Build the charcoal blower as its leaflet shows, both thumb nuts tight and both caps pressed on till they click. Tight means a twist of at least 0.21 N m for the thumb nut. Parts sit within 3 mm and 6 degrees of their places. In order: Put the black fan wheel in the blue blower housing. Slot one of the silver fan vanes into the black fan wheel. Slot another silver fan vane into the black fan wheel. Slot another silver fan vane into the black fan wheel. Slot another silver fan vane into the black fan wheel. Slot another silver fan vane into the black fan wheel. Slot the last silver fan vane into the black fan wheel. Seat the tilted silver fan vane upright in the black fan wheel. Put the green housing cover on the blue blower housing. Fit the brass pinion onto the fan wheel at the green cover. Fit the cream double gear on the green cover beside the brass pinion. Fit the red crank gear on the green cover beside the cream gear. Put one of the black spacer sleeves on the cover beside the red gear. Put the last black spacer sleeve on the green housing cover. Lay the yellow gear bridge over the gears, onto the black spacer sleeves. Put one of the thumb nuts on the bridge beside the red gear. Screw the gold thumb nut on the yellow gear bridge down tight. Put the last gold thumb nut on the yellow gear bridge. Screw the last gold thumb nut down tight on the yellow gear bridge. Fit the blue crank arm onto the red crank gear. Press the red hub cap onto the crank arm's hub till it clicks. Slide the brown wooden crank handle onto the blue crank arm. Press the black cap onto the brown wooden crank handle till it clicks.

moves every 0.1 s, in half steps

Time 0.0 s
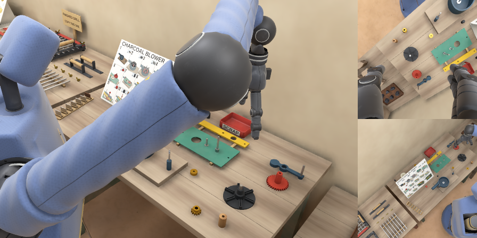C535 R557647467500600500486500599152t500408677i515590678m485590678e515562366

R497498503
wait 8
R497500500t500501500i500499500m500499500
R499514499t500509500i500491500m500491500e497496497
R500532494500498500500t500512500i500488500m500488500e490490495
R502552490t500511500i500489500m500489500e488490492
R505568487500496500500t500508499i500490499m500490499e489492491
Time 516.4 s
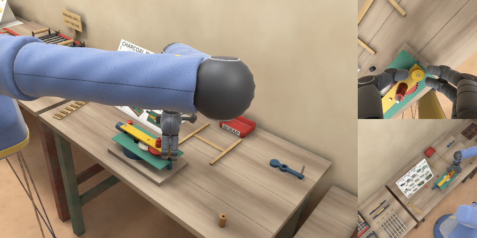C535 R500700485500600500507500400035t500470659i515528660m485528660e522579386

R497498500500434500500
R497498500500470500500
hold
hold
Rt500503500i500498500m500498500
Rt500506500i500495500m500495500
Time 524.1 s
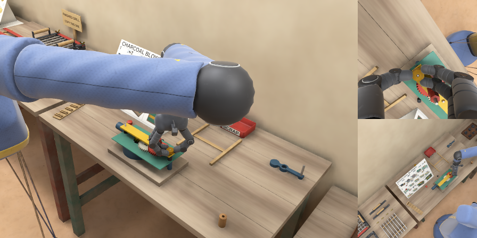C535 R500700484500600500401500490015t500479658i515516660m485516660e522581386

Ri500495498m500495498
Rt500503499i500498499m500498499
Rt500499500i500501500m500501500
Rt500498500i500502500m500502500
Rt500497500i500503500m500503500
R499498501t500496500i500504500m500504500
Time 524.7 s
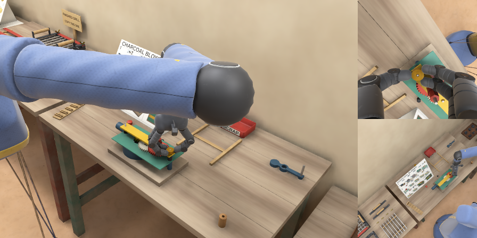C535 R500700484500600500401500489019t500476658i515518660m485518660e522581385

Rt500492500i500511500m500510500
Rt500495500i500509500
hold
hold
hold
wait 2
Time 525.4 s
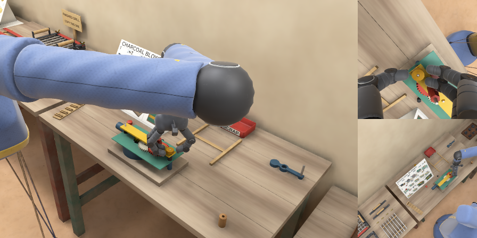C535 R501700485500600500401500489035t500470658i515528660m485528660e522581385

R497496500500472500500
R497496500500434500500
R496496501500412500500e499496499
R496496501500406500500e499492501
R496496501500404500500e499494499
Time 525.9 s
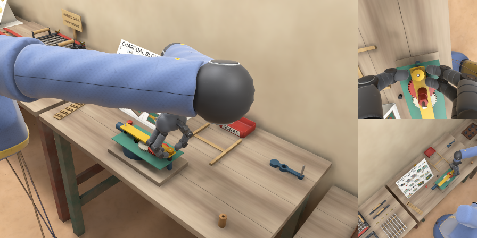C535 R500700485500600500422500438035t500470658i515528660m485528660e522580386

R496498501500404500500e499500496
R496498501501404499500e499496496
R497498500500404500500
R497496500500406500500
R496498501500406500500
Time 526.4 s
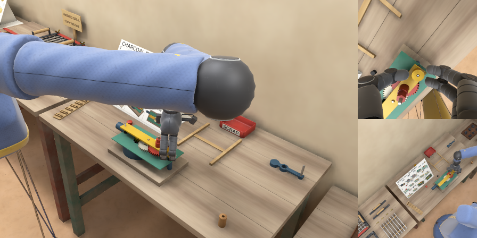C535 R500700485500600500498500400035t500470658i515528660m485528660e522579386

R496496501501434499500
R497496500500472500500
R497498500500494500500
hold
Rt500503500i500499500m500499500
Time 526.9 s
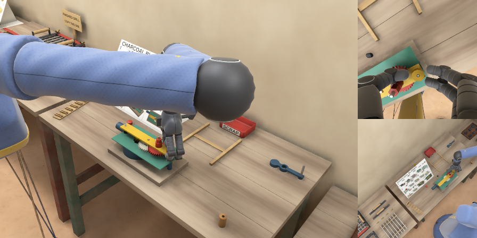C535 R500700485500600500528500404035t500470658i515528660m485528660e522580386

R497496500t500506500i500495500m500495500
hold
Ri500495500m500495500
Rt500502500i500495500m500495500
Rt500502500i500495500m500495500
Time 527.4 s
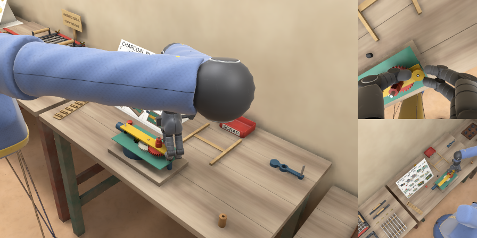C535 R500700485500600500528500404024t500476659i515522660m485522660e522580386

Rt500502500i500495500m500495500
Rt500503500i500495500m500495500
Rt500499500i500495500m500501500
R497498500500528500500t500500499i500499500m500499500e497498497
R497498500500566500500t500503498i500498498m500497498e497500497
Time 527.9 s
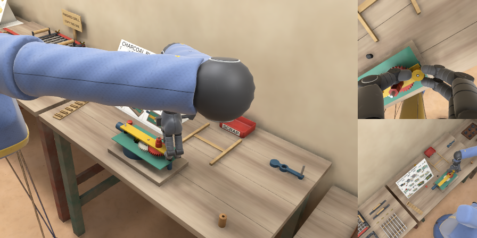C535 R500700484500600500521500402019t500477659i515517660m485519660e522579386

R499496501500588500500t500506497i500497498m500495498e497504497
R497496500500594500500t500507497i500496497m500494497e499508493
R497496500499594499500t500507497i500494497m500494497e500508494
R497496500499596499500m500494498e500506494
R497496500500596500500i500494498e498508491
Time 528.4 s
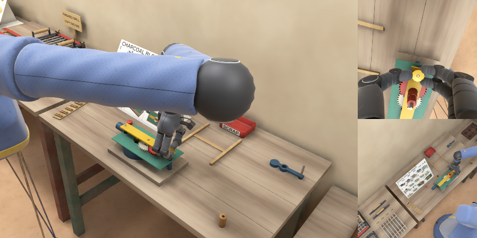C535 R500701485500600500448500414015t500479658i515516659m485517659e522580386

R497494500501596499500e498506491
R497496500501596499500e498506491
R497496500500594500500
R497496500500568500500
R497496500499530499500
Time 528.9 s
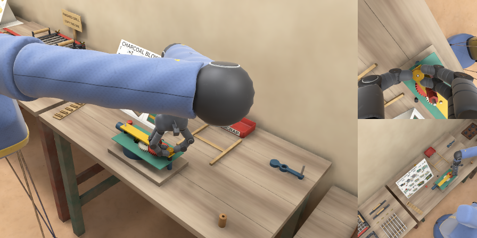C535 R500700484500600500401500486015t500479658i515516660m485517660e522581385

hold
R496496501500500500500t500505498i500497498m500496498
Rt500504498
Rt500502499i500499499m500498499
Rt500500499i500500501m500501500
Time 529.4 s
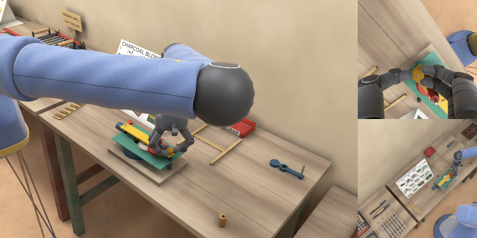C535 R500700484500600500401500490015t500478658i515516660m485517660e522582385

Rt500499500i500502500m500502500
Rt500497500i500503500m500503500
Rt500496500i500504500m500504500
Rt500491501i500511500m500510500
Rt500494500
Rt500497500i500507500m500506500
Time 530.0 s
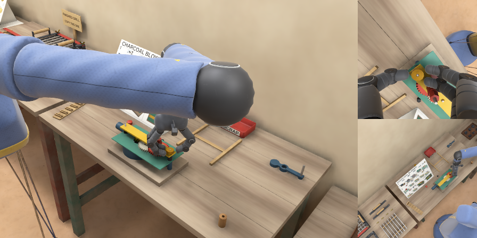C535 R500700484500600500401500489035t500470659i515527660m485527660e522581385

hold
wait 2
R497498500500498500500
R497498500500472500500
R499496501500436500500
R497496503500412500500e499494499
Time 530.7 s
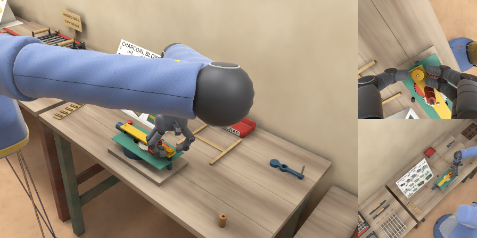C535 R500700484500600500405500468035t500470659i515528660m485528660e522582385

R496498501500406500500e499492501
R496496501499404499500e500496497
R497496500500404500500e499496496
R497498500500404500500
R496498501500404500500
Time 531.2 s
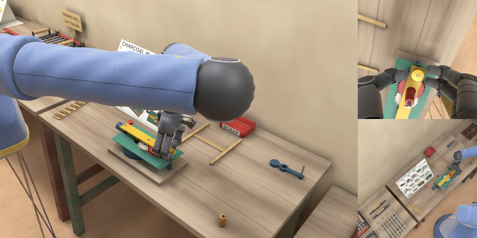C535 R500700484500600500464500407035t500470659i515528660m485528660e522579386

R496498501500404500500
R496496501500406500500e499496496
R496496498500432500500e497494497
R496496501500470500500
hold
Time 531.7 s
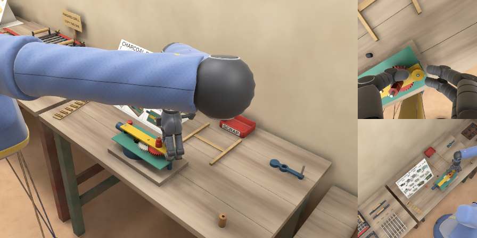C535 R500700484500600500527500404035t500470659i515528660m485528660e522579386

hold
Rt500503500i500498500m500498500
Rt500506500i500495500m500495500
R497498500i500495500
Rt500504500i500495500m500495500
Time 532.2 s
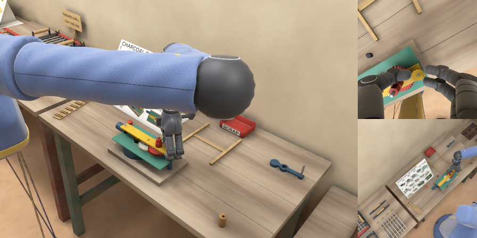C535 R500700485500600500528500404026t500475659i515524660m485524660e522579387

Rt500502500i500495500m500495500
Rt500502500i500495500m500495500
Rt500503500i500495500m500495500
Rt500503500i500495500m500495500
Rt500499500i500495500m500495500
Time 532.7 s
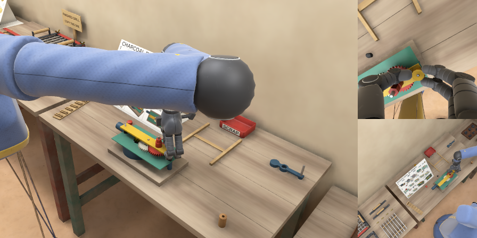C535 R500700485500600500528500404017t500478659i515518661m485518661e522579386

R497496500501528499500t500501499i500498499m500499499
R499498501501566499500t500504497i500497497m500498497
R499498501500588500500t500508496i500496497m500496497e499506496
R499496501500594500500t500507497e499502496
R497496500500594500500t500507497i500495498m500494498e497504497
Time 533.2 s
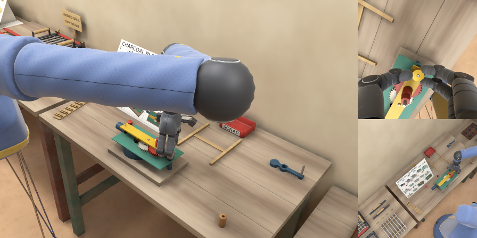C535 R500700485500600500472500404015t500479658i515517659m485517659e522580386

R497496500500596500500
R497494500500596500500t500507497
R497496500500594500500e499506496
R497496500499594499500e500504497
R497496500499594499500e500506494
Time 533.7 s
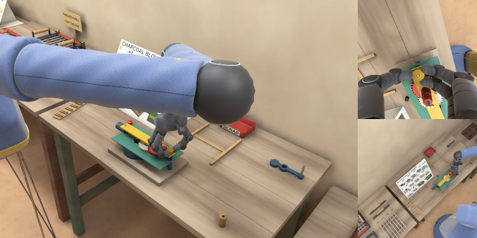C535 R500700484500600500405500468015t500479658i515516660m485516660e522581386

R497496500500568500500e498508491
R497496500500530500500
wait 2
Rt500506497i500495498m500495498
Rt500503499i500498499m500498499
Rt500499500i500501500m500501500
Rt500498500i500502500m500502500
Rt500497500i500503500m500503500
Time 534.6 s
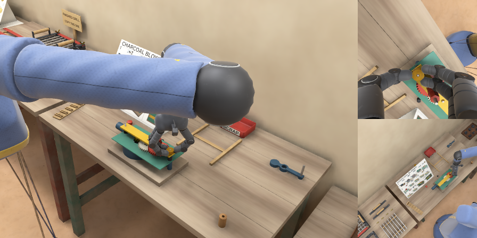C535 R501700484500600500401500489018t500477659i515518660m485518660e522581385

Rt500496500i500504500m500504500
Rt500491501i500510500m500510500
Rt500494500
Rt500497500i500506500m500506500
hold
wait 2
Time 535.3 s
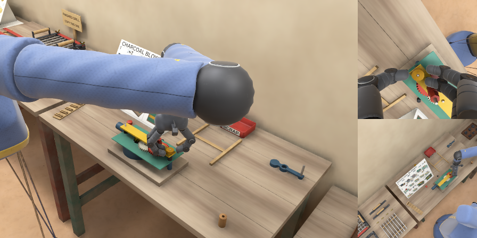C535 R500700484500600500401500489035t500470659i515528660m485528660e522581385

hold
R497496500500474500500
R496496501500436500500
R496496501500410500500e499496496
R496498501500404500500e499494499
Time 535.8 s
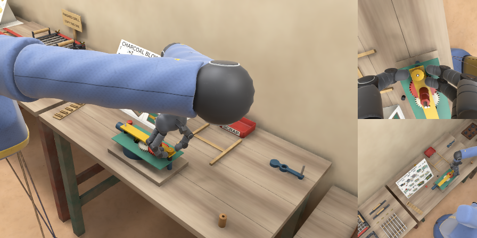C535 R500700484500600500412500452035t500470659i515528660m485528660e522581385

R497498500500404500500e499496496
R497498500500406500500e499498496
R497496503500406500500e500498494
R496498501500404500500e499500496
R496496501501404499500e497498494
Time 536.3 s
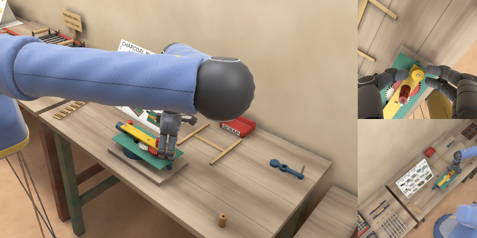C535 R500700485500600500481500402035t500470659i515528660m485528660e522579386

R494496500500406500500e499498493
R496496498500434500500e497500497
R497498500500470500500
hold
hold
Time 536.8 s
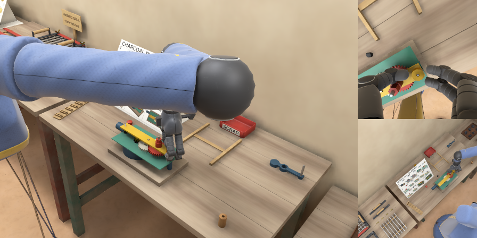C535 R500700484500600500528500404035t500470659i515528660m485528660e522579386

Rt500503500i500498500m500498500
Rt500506500i500495500m500495500
hold
Rt500504500i500495500m500495500
Rt500502500i500495500m500495500
Rt500502500i500495500m500495500
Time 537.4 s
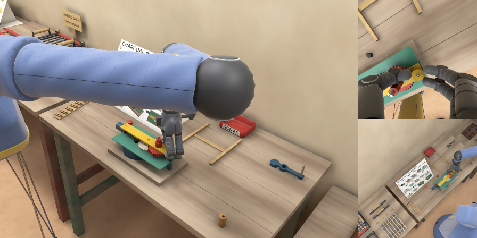C535 R500700484500600500528500404023t500476659i515522660m485522660e522579386

Rt500503500i500495500m500495500
Rt500498500i500495500m500495500
R497498500500502500500i500498500m500495500
R497498500500528500500t500502499i500499499m500499499
R499498501500566500500t500506498i500497498m500498498
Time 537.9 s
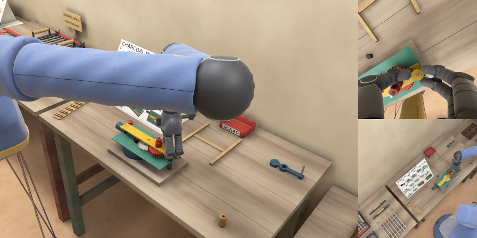C535 R500700484500600500521500402019t500476659i515517660m485516660e522579386

R499498501499590499500t500509496i500495497m500496497e500508497
R499496501499594499500e500502497
R497496500501594499500t500507497i500495498m500494498e498504491
R497496500501596499500e498506491
R497496500500596500500e499508493
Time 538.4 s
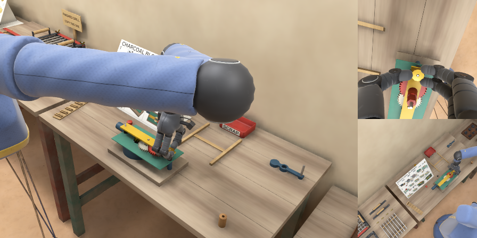C535 R500700485500600500448500415015t500479658i515516659m485517660e522580386

R497496500500596500500i500495498e499506493
R497496500500596500500
R497496500500596500500
R497496500500570500500
R497498500500496500500
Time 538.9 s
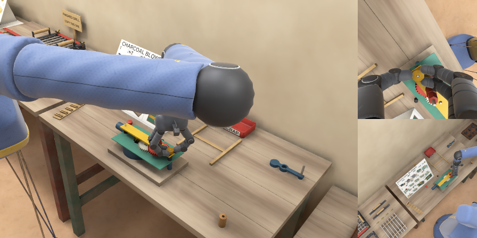C535 R501700484500600500401500486016t500478659i515515659m485519661e521582384

Ri500497499m500491496
hold
hold
hold
R494496505m500492497
R494496508t500503499i500499500m500496499
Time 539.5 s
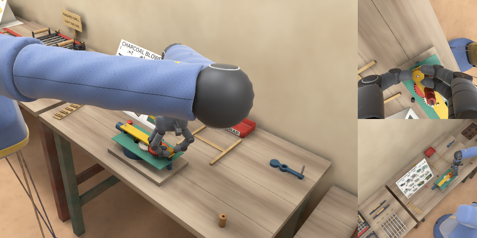C535 R501700484500600500403500475016t500478659i515515660m485518660e522582385

R494496508t500499500i500501500m500501500
R494496508500492500500t500498500i500502500m500502500
R494496508500460500500t500497500i500503500m500503500e500494503
R495496507499426499500t500497500i500504500m500504500e501492504
R494496505499406499500t500492500i500512500m500509500e501496501
